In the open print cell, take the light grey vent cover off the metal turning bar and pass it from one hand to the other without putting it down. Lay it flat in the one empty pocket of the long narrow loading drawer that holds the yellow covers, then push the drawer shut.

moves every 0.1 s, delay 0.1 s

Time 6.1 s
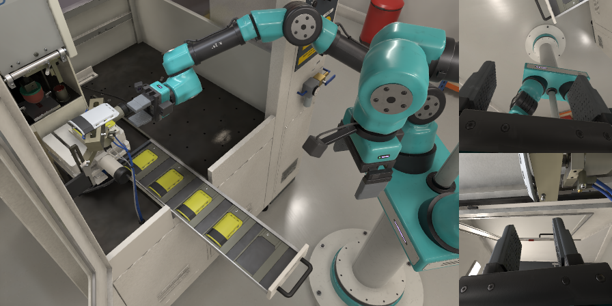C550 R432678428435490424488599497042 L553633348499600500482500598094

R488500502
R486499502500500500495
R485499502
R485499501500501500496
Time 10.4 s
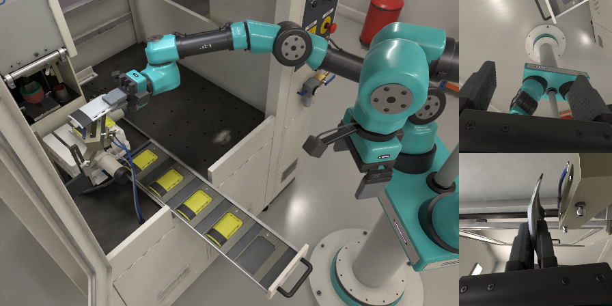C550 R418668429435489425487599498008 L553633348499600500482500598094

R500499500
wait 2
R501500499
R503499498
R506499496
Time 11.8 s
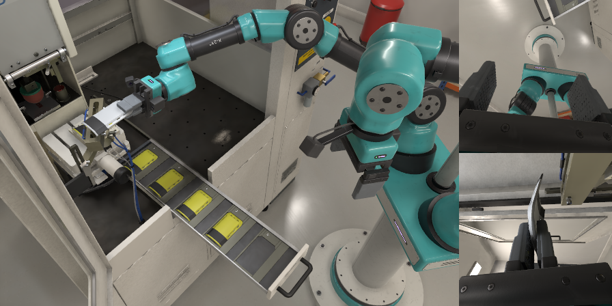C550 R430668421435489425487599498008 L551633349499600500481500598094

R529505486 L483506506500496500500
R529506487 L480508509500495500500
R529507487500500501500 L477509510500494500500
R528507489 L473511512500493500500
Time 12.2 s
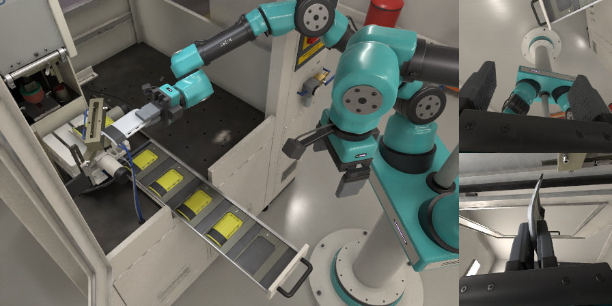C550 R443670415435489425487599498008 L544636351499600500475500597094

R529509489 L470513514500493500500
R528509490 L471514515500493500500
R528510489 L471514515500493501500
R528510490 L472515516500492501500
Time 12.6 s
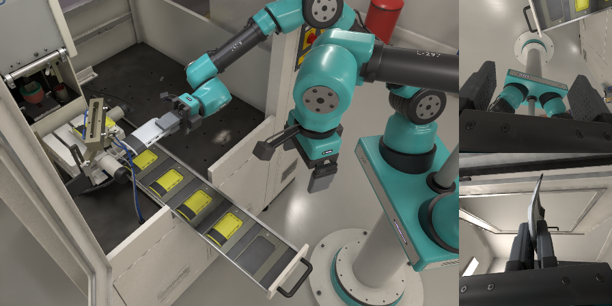C550 R455674411435489425486599498008 L532641357500600500465500594094

R528511490 L472515517500492500497
R528511491 L472516517500493500500
R528512491499500501500 L472517517500493500500
R528513492 L473517517500493500500
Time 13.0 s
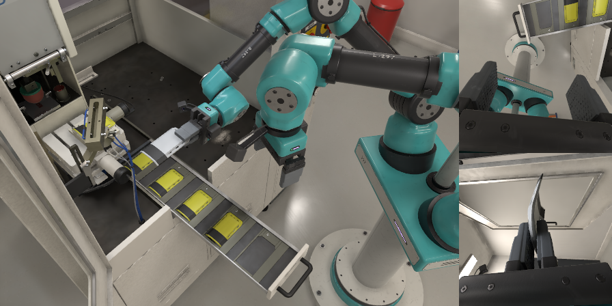C550 R468678407435489425486599498008 L519648364500600500455500589091

R528515492 L473517518500492501500
R528515493 L475518518500492501500
R526516493 L476519518500493500500
R524516494 L476520519500493500500
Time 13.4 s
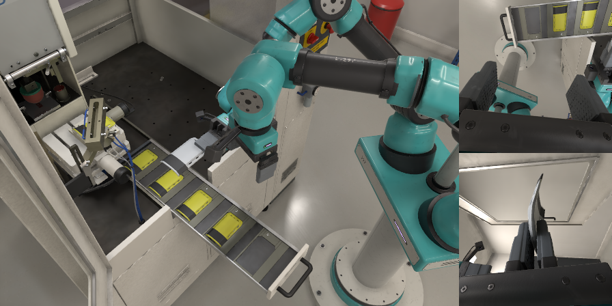C550 R478684404435488425485599497008 L509654371499600500446500584091

R522515495500500501500 L475520519500493500500
R519514496 L477521518500493500500
R516514497 L478524518500492500500
R514513498 L480524518500492501500
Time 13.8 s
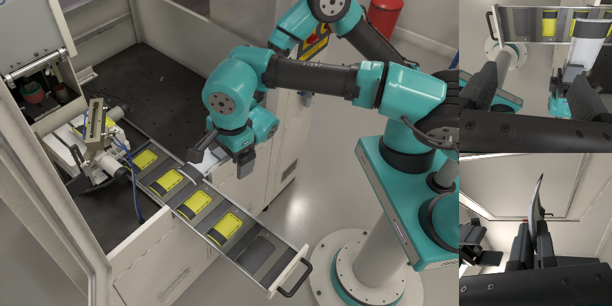C550 R489691401434487426484599497008 L497664380500600499436501577091

R511511499 L481525517500493501500
R508508499 L484524515500493500500
R505507499 L486523514500494500497
R504505500 L489522512500496500500
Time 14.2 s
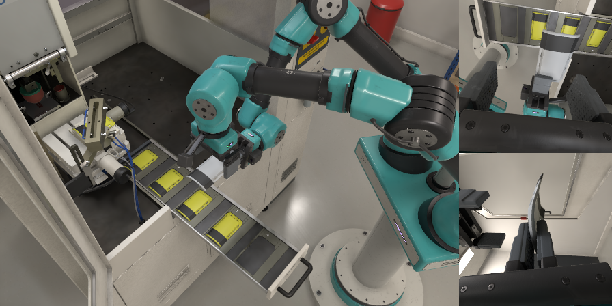C550 R494696401434487426484599497008 L489675387500600499428501569091

R502504500 L492521510500498500500
R501502500 L493519508
L495515506
L497512504
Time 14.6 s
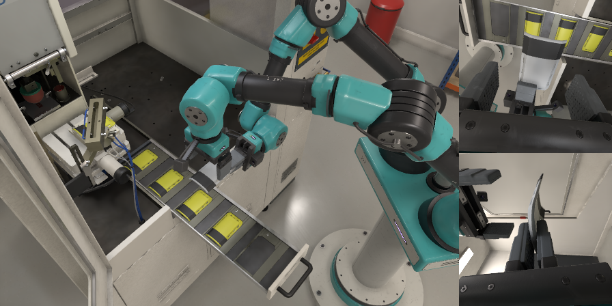C550 R496697401435487425484599497008 L485684392500600499425501566088

L499510503
L500507502
L500504501
hold
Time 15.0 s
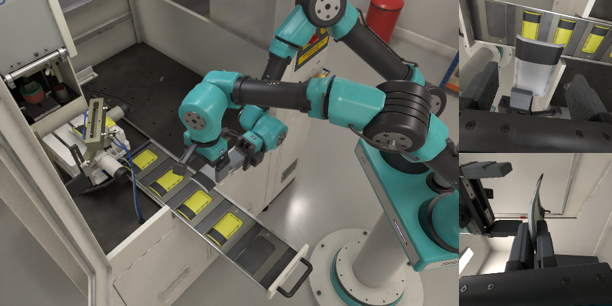C550 R496697401435487425484599497008 L484688393500600499425501566088

hold
L500500500
hold
L500500500500500500497
L500501501
L501502501500500500496
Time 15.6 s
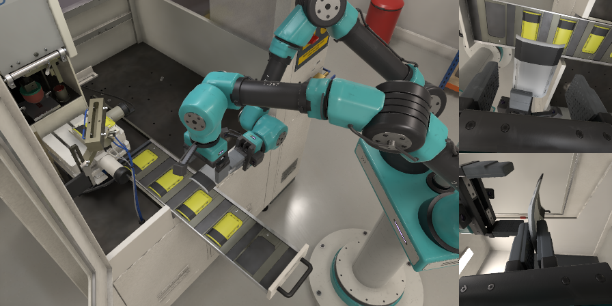C550 R496697401435487425484599497008 L484689393500600499425500566085

L502505502
L503507503500500501497
L503510504
L504511504
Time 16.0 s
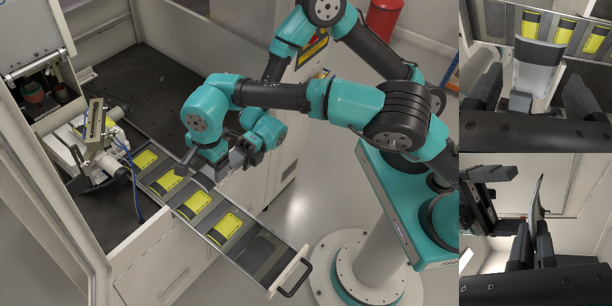C550 R495697401435487425484599497008 L485691394500600499425500566078

L503512504
L503511504
L502512503501500501500
L502510502
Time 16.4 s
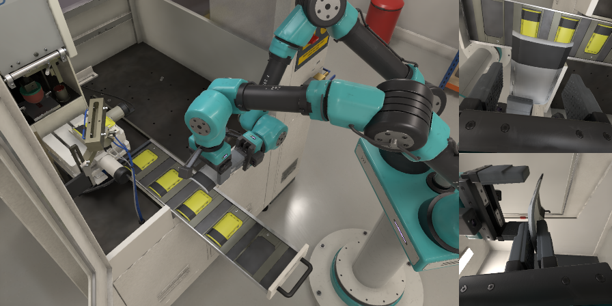C550 R496697401435487425484599497008 L486696396499600499425500566078

L501507501
L500505501
L500504500
L500503500
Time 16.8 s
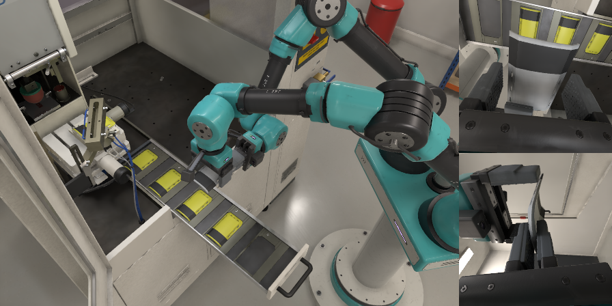C550 R496697401435487425484599497008 L486699397498600500425499566078

hold
hold
hold
L500500499500500500496
L501500499
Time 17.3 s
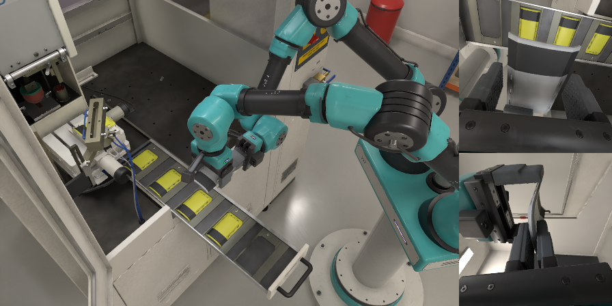C550 R496697401435487425484599497008 L486700397498600500425499566078

L501500499500500500495
L500500500500500500495
L500500500500500500495
L500500500500500500495
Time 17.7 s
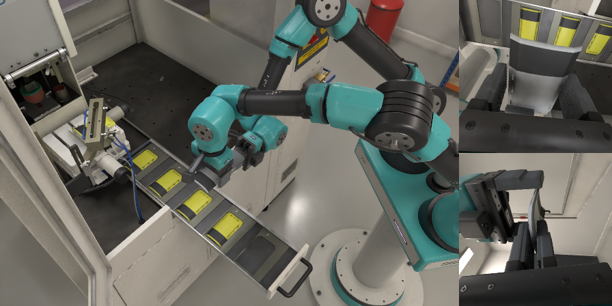C550 R496697401435487425484599497008 L487700396498600500425499566069

L500500500500500500495
hold
L500500500500500500495
L501500500500500500504
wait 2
L500500500
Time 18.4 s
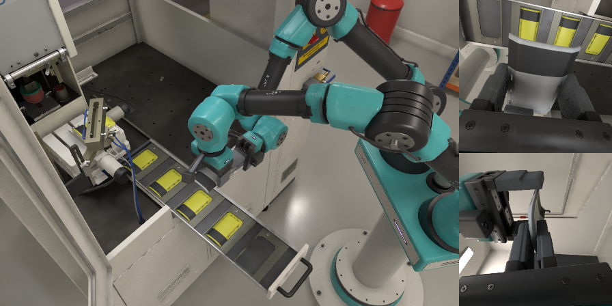C550 R496697401435487425484599497008 L487700396498600500425498566065

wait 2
R499500500500500500525
hold
R500500500
hold
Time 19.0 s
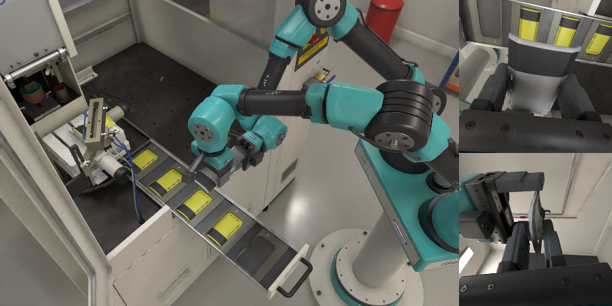C550 R495697401435487425484599497025 L487700396498600500425499566065

hold
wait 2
R501500501
R502501503
R504501505
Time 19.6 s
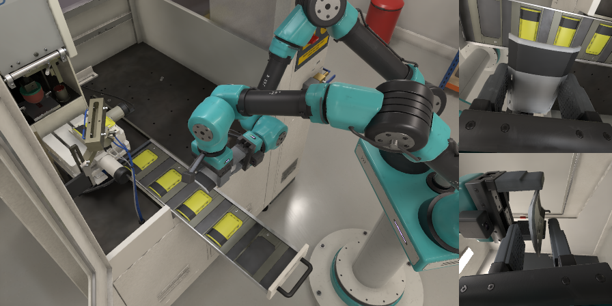C550 R496697401435487425484599497033 L487700396498600500425499566065

R506501507
R508501510
R508502513
R508502516
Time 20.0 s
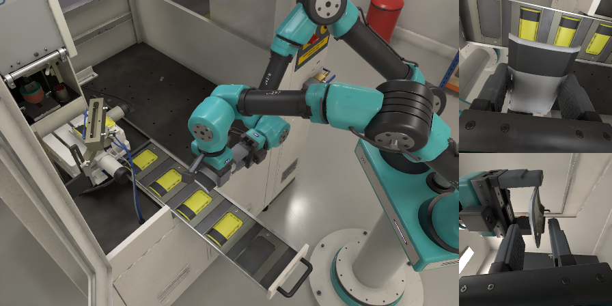C550 R498698404435487425484599497033 L487700396498600500425498566065

R508502519
R508501522
R507500524500501499500
R505500526502503497500
